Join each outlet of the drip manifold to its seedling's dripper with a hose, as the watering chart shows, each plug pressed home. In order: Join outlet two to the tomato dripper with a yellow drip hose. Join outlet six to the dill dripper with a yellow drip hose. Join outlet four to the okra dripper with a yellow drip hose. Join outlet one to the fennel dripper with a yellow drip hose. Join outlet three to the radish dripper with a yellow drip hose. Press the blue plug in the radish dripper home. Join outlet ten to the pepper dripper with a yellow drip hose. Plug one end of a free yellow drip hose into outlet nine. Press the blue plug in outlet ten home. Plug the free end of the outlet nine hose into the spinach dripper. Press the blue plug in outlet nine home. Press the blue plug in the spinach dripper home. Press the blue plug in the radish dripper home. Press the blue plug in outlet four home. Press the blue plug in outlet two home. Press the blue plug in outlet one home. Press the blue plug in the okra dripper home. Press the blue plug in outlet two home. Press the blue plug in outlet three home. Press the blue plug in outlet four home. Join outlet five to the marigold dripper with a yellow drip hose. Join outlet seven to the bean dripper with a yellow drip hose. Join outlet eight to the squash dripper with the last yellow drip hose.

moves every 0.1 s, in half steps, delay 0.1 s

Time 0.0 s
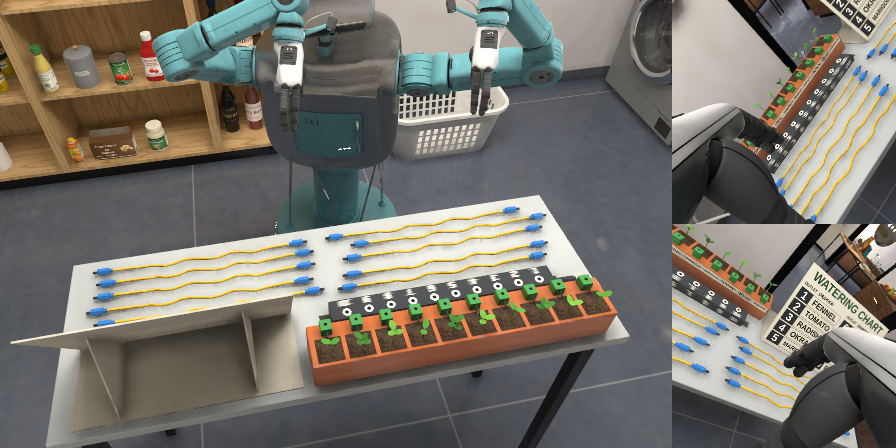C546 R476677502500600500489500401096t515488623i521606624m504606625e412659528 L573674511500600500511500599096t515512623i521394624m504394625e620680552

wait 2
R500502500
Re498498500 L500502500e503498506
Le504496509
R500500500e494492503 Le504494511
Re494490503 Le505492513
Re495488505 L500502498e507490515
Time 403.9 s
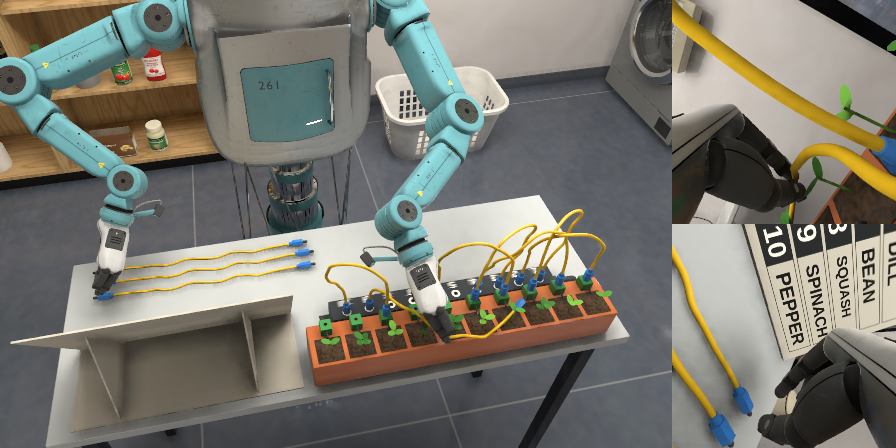C546 R374732429445582486522498402012t515528624i515566625m506544574e341654492 L545716387542587472488535593000t515463625i516447626m506457573e558675487

Lt505459477i509541474m500500497
L500496498m500500497
L500490498m500500497
L498484498m500500497
L500482498m500500497
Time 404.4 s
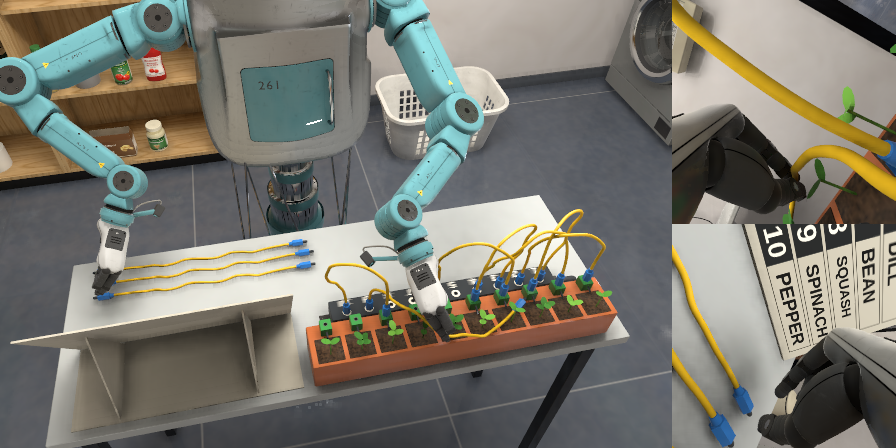C546 R374732429445582486522498402012t515528624i515566625m506544574e341654492 L545714387542587472488535593000t515463625i517449626m506457569e558674487

L500478498m500500497
L498474500m500500497
L494472501m500500497
L494472503500500498500
L493474505499502496500m500499498
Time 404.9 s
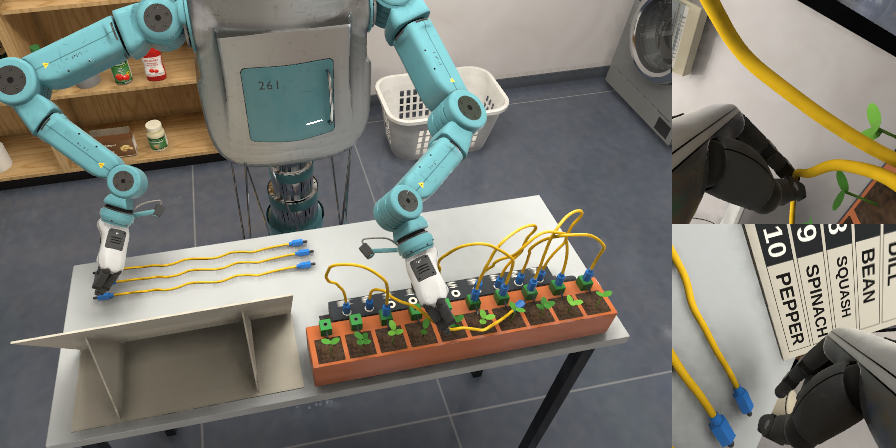C546 R374732429445582486522498402012t515528624i515566625m506544574e341654492 L544708387542587472488535593000t515463625i517449626m506456564e559672486

L493476507499500494500
L491476508499500492500m500499499
L490476512498500490500
L490478514500500490500
L491480516500500488500
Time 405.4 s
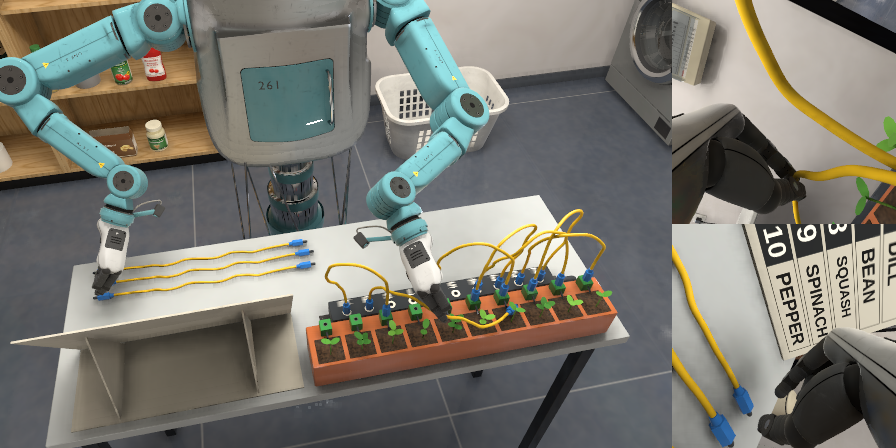C546 R374732429445582486522498402012t515528624i515566625m506544574e341654492 L542702389547583471491537592000t515463625i517449626m506455563e560671486

L491484516498500488500
L493486516498500490500e504492499
L494488513499500492500e504492499
L496490509499500494500e502496498
L497496507501498496500
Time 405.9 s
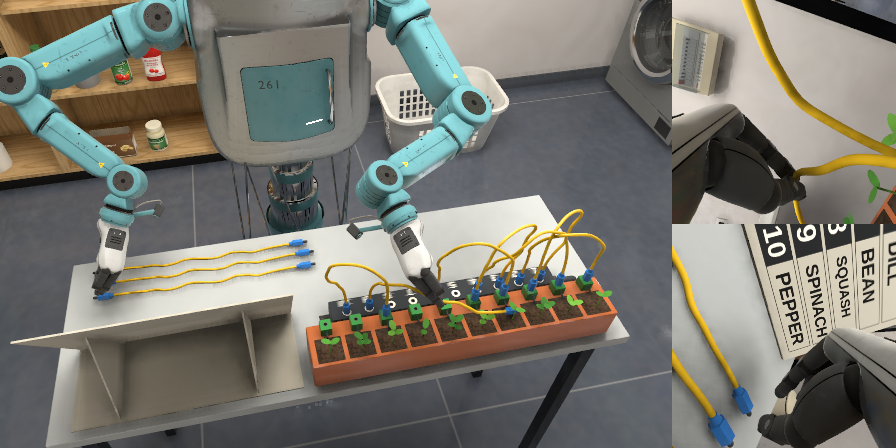C546 R374732429445582486522498402012t515528624i515566625m506544574e341654492 L540697393555578469495540592000t515463625i517448626m506455563e561670486

hold
hold
hold
hold
L498498502500502498500
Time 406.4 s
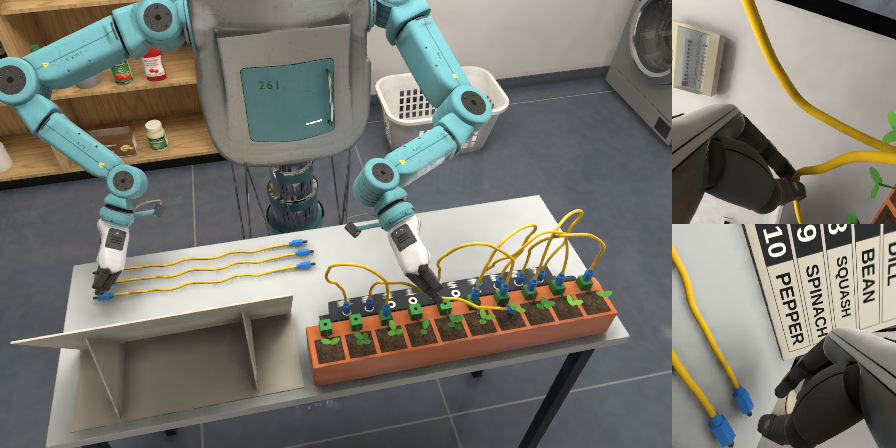C546 R374732429445582486522498402012t515528624i515566625m506544574e341654492 L540697394556577470495539592000t515463625i517448626m506455563e561670486

L496494503501504494500
L494492503502504491500
L491490506502504489500
L489488508502506489500
L490486510502506487500
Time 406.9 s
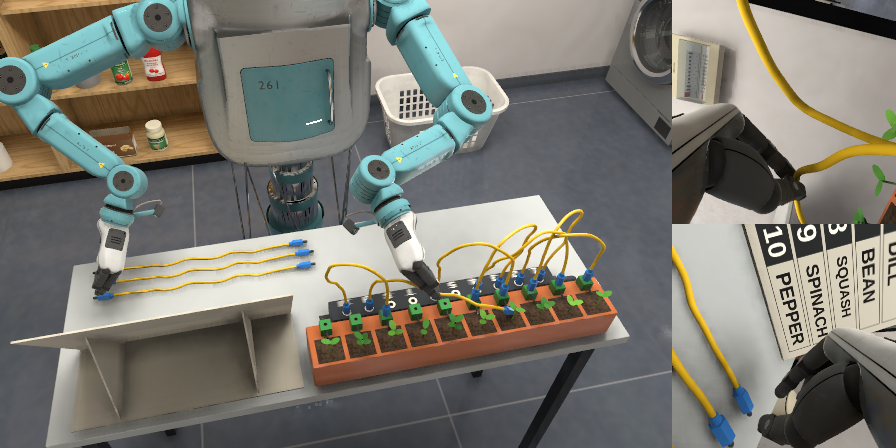C546 R374732429445582486522498402012t515528624i515566625m506544574e341654492 L538694395561572468503538592000t515463625i517448626m506455563e561669486

L490484510501508486500
L486484511501510486500
L486486513502510487500
L485486515502510487500i509539475
L485486515500510488500
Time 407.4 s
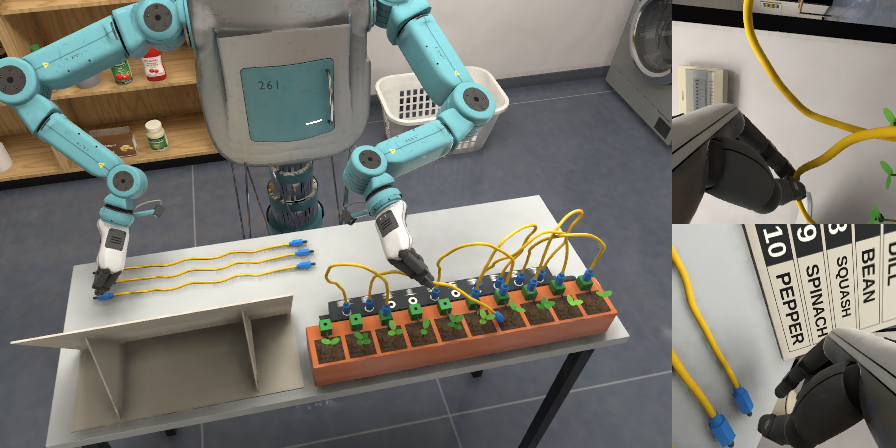C546 R374732429445582486522498402012t515528624i515566625m506544574e341654492 L535690398566565464514536592000t516463625i517448626m506455563e563668486

L483486515500512488500
L481484518500512488500
L479484520500512490500
L479486520500514490500
L480488522500514490500
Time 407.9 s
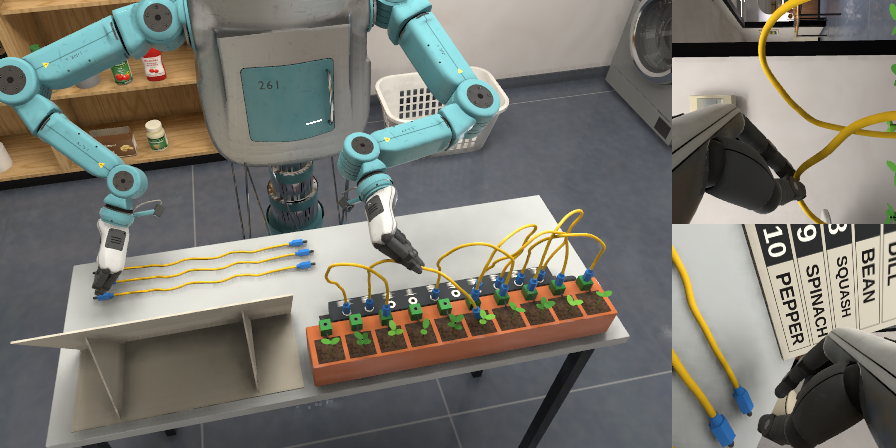C546 R374732429445582486522498402012t515528624i515566625m506544574e341654492 L530685404568557454531534589000t516462625i517448626m506455563e565667487

L480490522500514490500
L479490520498514490500e511490502
L479492520499514492500
L479494520499512494500
L483494517499510496500
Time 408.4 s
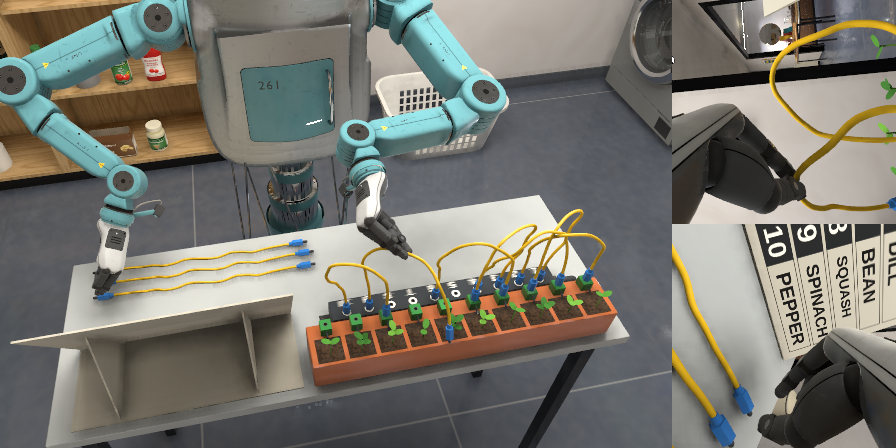C546 R374732429445582486522498402012t515528624i515566625m506544574e341654492 L525683409566552446543533584000t516462625i517448626m506455563e568665488

L486494515499510496500
L490496510499508496500
L493496507500506498500
hold
L498500500
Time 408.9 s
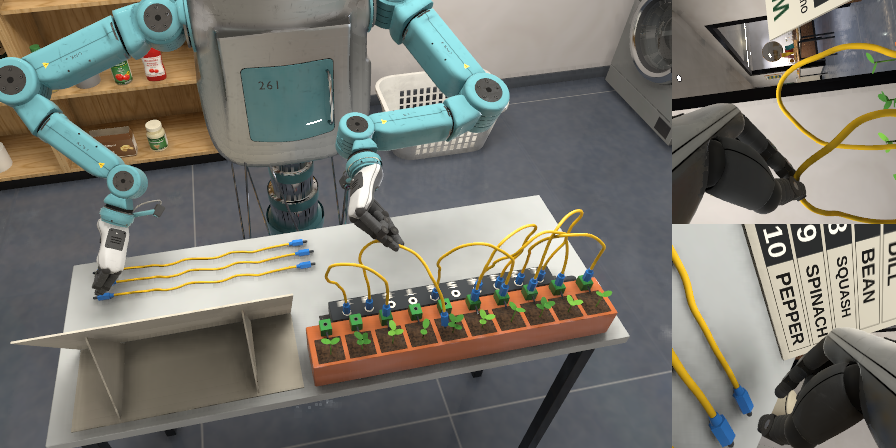C546 R374732429445582486522498402012t515528624i515566625m506544574e341654492 L522682411564550442549532581000t516462625i517448626m506455563e570665489

hold
hold
L500496500
L500492500500498500500
L498490500
L498490500500498500500
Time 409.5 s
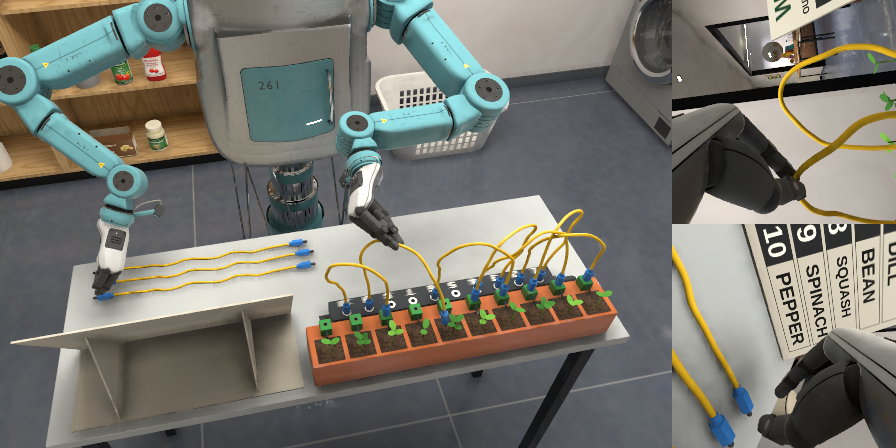C546 R374732429445582486522498402012t515528624i515566625m506544574e341654492 L522681411564550442548532581000t516462625i517448626m506455563e569665489

L500488500500498500500
L500488500500496500500
L498490500500494500500
L496494503500492500500
L496496503500492500500
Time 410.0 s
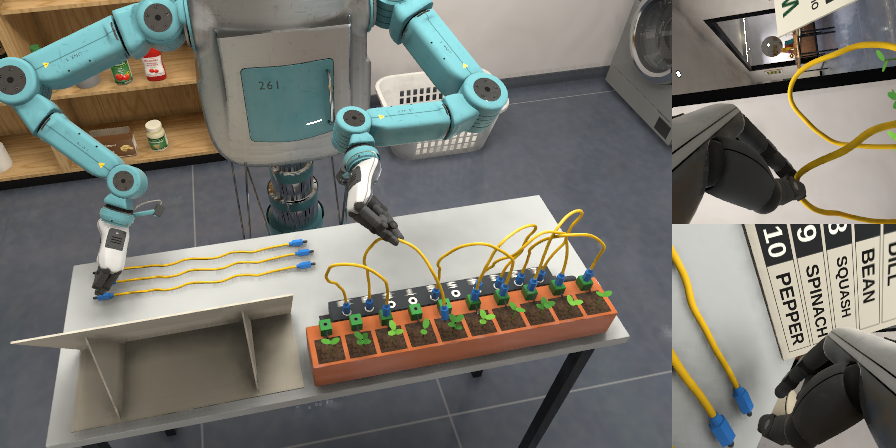C546 R374732429445582486522498402012t515528624i515566625m506544574e341654492 L522678411567550445545532584000t516462625i517448626m506455563e567664487

L496498503500490500500
L497498505500490500500
L493500507500492500500
L495500507500492500500
L495500507500490500500
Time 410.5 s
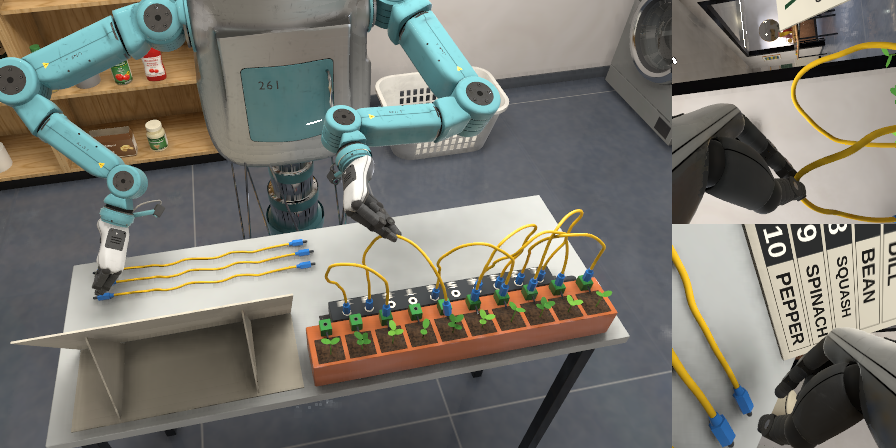C546 R374732429445582486522498402012t515528624i515566625m506544574e341654492 L521678413571550451538532587000t516462625i517448626m506455563e563665485

L495500507500490500500
L495500507500492498500
L495500507500492498500
L497500507500494500500
L497500505500494500500
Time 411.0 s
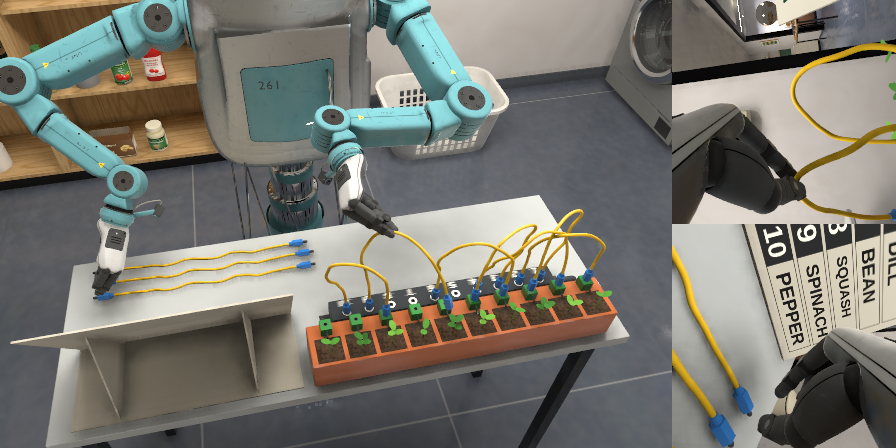C546 R374732429445582486522498402012t515528624i515566625m506544574e341654492 L520678415575550456531532589000t516462625i517448626m506455563e559666483

L497500505500494500500
L496500503
L498500502500498500500e497494496
L500500502500498500500
hold
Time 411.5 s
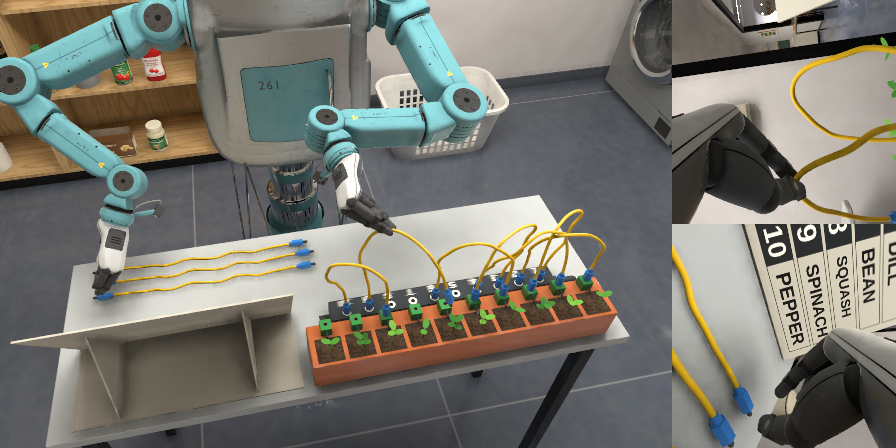C546 R374732429445582486522498402012t515528624i515566625m506544574e341654492 L519678416576550459528532590000t516462625i517448626m506455563e558665482

hold
hold
hold
hold
hold
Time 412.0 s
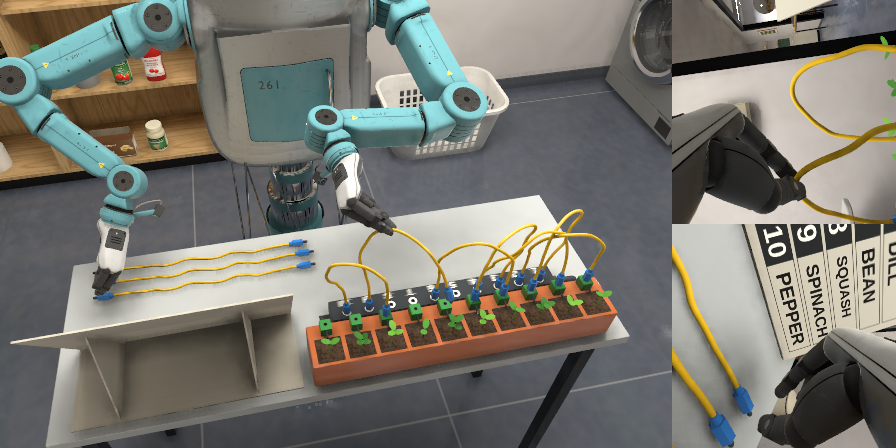C546 R374732429445582486522498402012t515528624i515566625m506544574e341654492 L519678416576550459528532591000t516462625i517448626m506455563e558665482

hold
hold
hold
hold
hold
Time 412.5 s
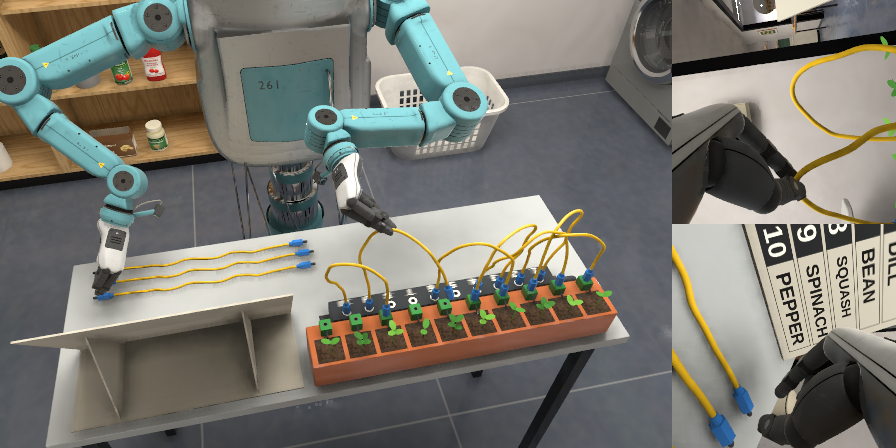C546 R374732429445582486522498402012t515528624i515566625m506544574e341654492 L519678416576550459528532591000t516462625i517448626m506455563e558665482

hold
L498500500
L498502500
L498504500
L496504501
L496504503
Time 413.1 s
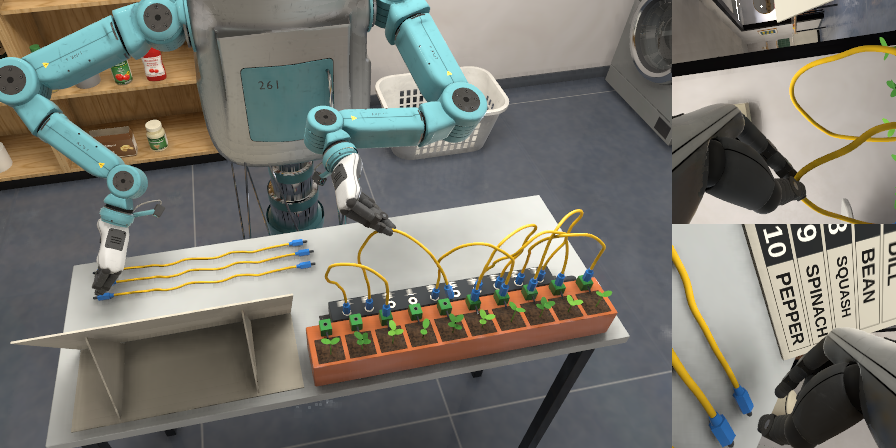C546 R374732429445582486522498402012t515528624i515566625m506544574e341654492 L519678416576550459528532591000t516462625i517448626m506455563e557666482

L498504502
L498504502
L498504500
L496502501
hold
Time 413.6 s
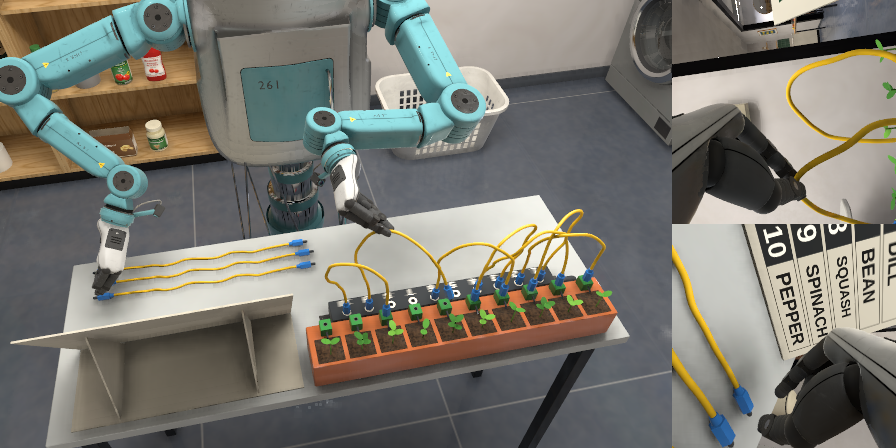C546 R374732429445582486522498402012t515528624i515566625m506544574e341654492 L518679416576550459528532591000t516462625i517448626m506455563e557666482

L498502500
hold
L500500500
hold
hold
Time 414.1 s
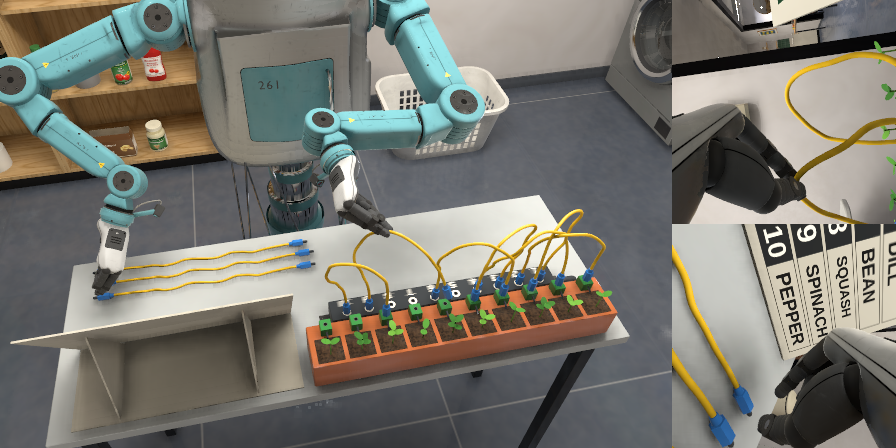C546 R374732429445582486522498402012t515528624i515566625m506544574e341654492 L518679417576550459528532591000t516462625i517448626m506455563e557667482

hold
hold
L498502500
L496504501
L494506499
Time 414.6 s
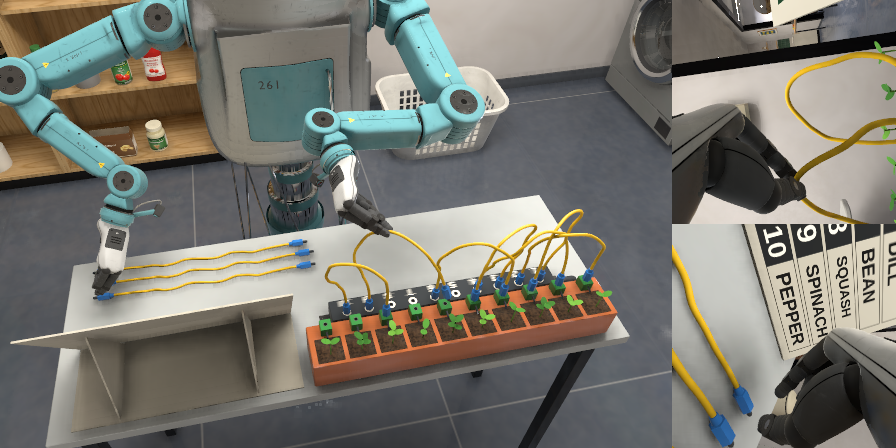C546 R374732429445582486522498402012t515528624i515566625m506544574e341654492 L518680417576550459528532591000t516462625i517448626m506455563e556667482

L494508499
L494506499
hold
L498502500
hold
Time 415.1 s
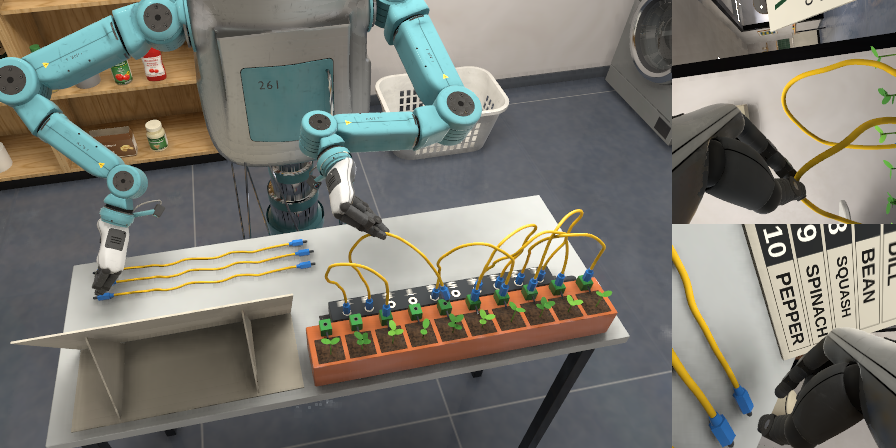C546 R374732429445582486522498402012t515528624i515566625m506544574e341654492 L516681417576550459528532591000t516462625i517448626m506455563e555667482

hold
hold
hold
hold
hold
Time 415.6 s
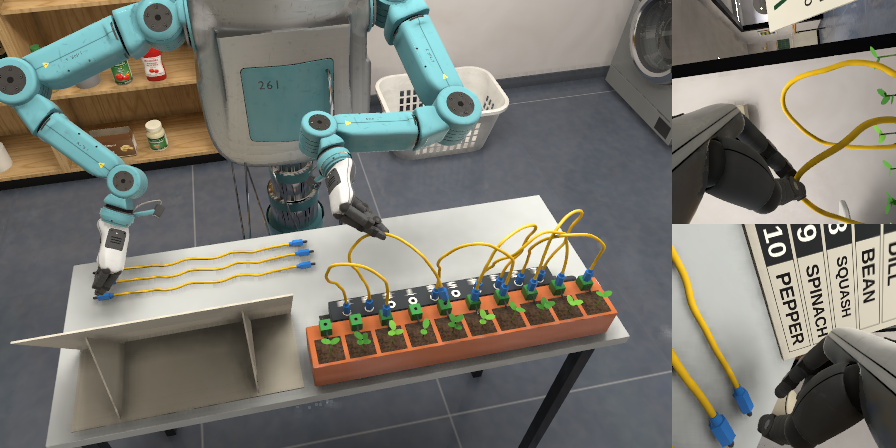C546 R374732429445582486522498402012t515528624i515566625m506544574e341654492 L516681417576550459528532591000t516462625i517448626m506455563e555668482

hold
hold
L500502498
L497504496
L498506498
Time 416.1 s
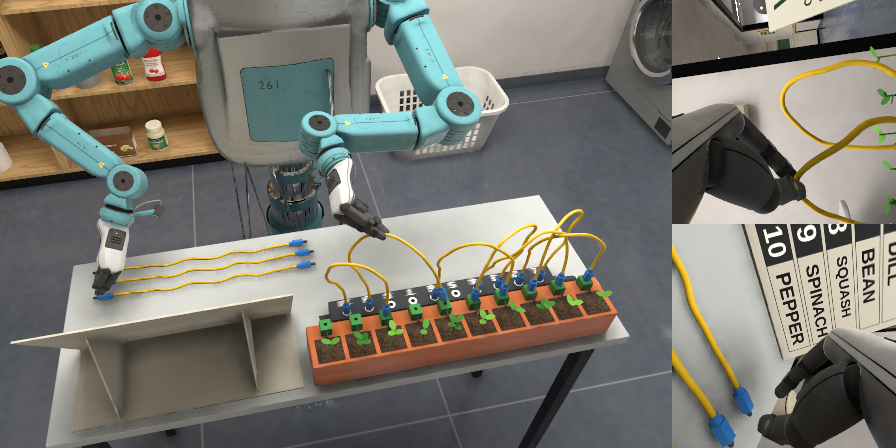C546 R374732429445582486522498402012t515528624i515566625m506544574e341654492 L516681416576550459528532591000t516462625i517448626m506455563e555668482

L498508500
L502508500
L504508499
L506508499
L506506499
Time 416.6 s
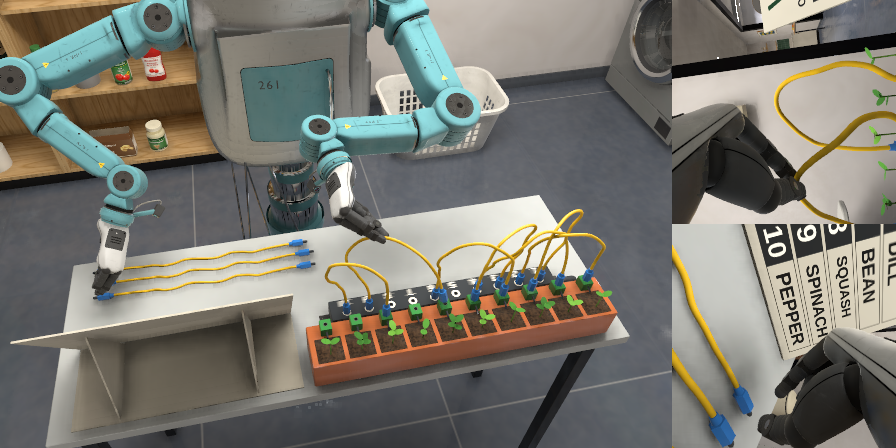C546 R374732429445582486522498402012t515528624i515566625m506544574e341654492 L517684416576550459528532591000t516462625i517448626m506455563e555669482

hold
hold
hold
L502502498
L506504497
L509506496
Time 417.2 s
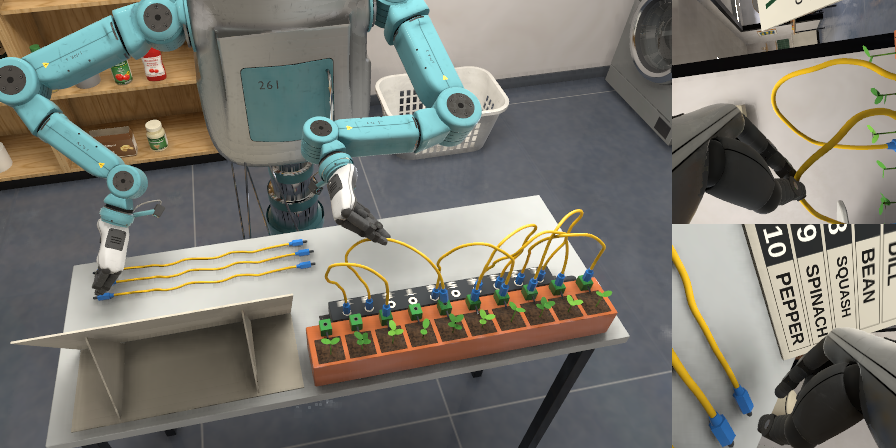C546 R374732429445582486522498402012t515528624i515566625m506544574e341654492 L517684416576550459528532591000t516462625i517448626m506455563e556669483

L511506496
L511506496
L511506496
L511504496
L509504496
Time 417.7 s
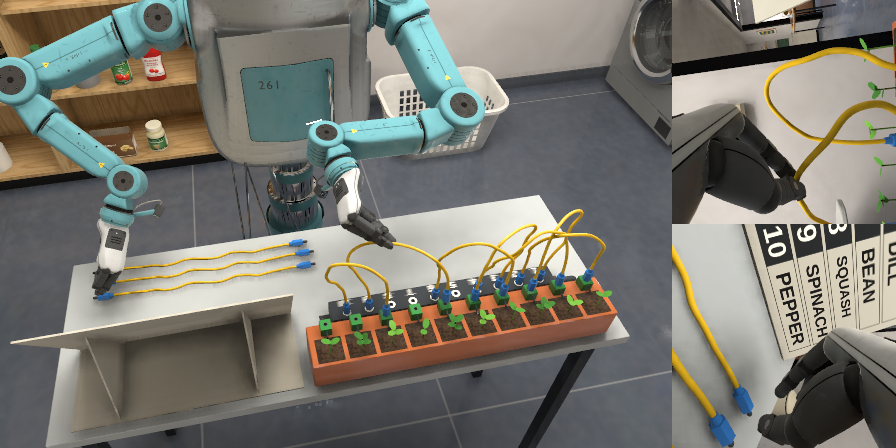C546 R374732429445582486522498402012t515528624i515566625m506544574e341654492 L520686415576550459528532591000t516462625i517448626m506455563e558669484

hold
hold
hold
L504496499
L508490499
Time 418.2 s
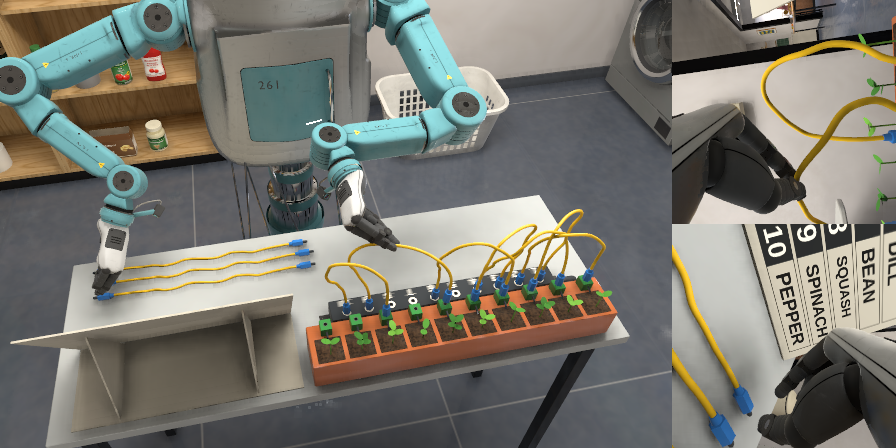C546 R374732429445582486522498402012t515528624i515566625m506544574e341654492 L522685414576550459528532591000t516462625i517448626m506455563e559669484

L512486498
L512486498
L512486498
L512486498e512486500
L512486498
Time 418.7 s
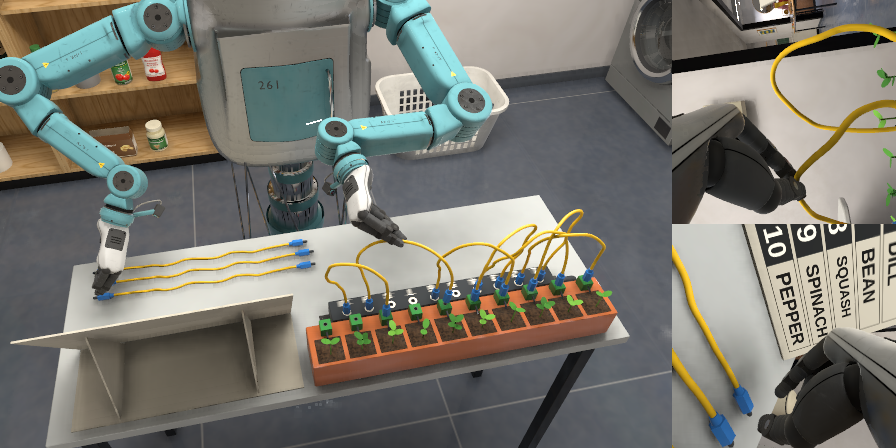C546 R374732429445582486522498402012t515528624i515566625m506544574e341654492 L525682414576550459528532591000t516462625i517448626m506455563e561667484

L512488498
L510490498
L508492499
L506494499
L502498500
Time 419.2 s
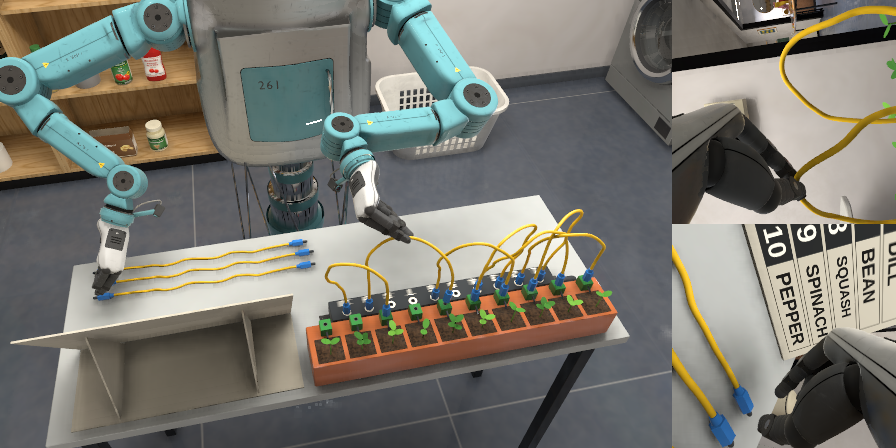C546 R374732429445582486522498402012t515528624i515566625m506544574e341654492 L527679413576550459528532591000t516462625i517448626m506455563e563665485

hold
hold
R513494502499502496500t500498500i500502500
R525486503498504490500 L500500500500500502500
R534478506497504486500 L502500500501502506500
R540474509495506483500 L502500500501502506500
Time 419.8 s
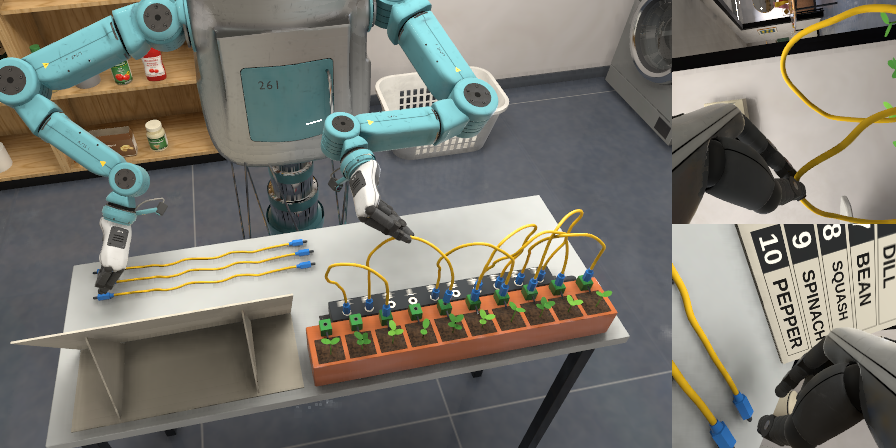C546 R379730430450585486520495402014t515526624i515567625m506544574e341653492 L527679413575552459528532591000t516462625i517448626m506455563e564665485

R550470509494508479500 L500498500503504507500
R557468510496510476500 L500498500504504509500
R565466510495510472500 L504498499502504512500
R572468513492510469500 L504498499503504514500
R571474511492512467500 L502496500505504513500
